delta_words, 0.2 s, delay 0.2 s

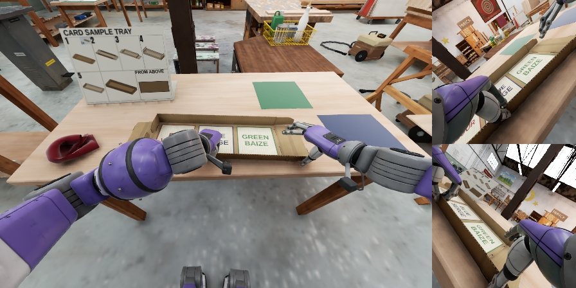R 261 381 289, -17 91 38, -38 -42 83, 96, tips 15 -11 123, 21 104 125, 4 105 125, -12 105 122. L -8 403 274, 3 99 11, -27 12 -95, 0, tips 16 -40 124, 21 -53 126, 4 -51 124, -12 -46 120. Base. Camera 1274, 0 78 62, 100 0 0

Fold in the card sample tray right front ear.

R right 11 away 21 cw 2 close 1t500501500i500500500m500500500 L down 7 tipnear 1t496471485i498521490m500502499r501503499 B500500500
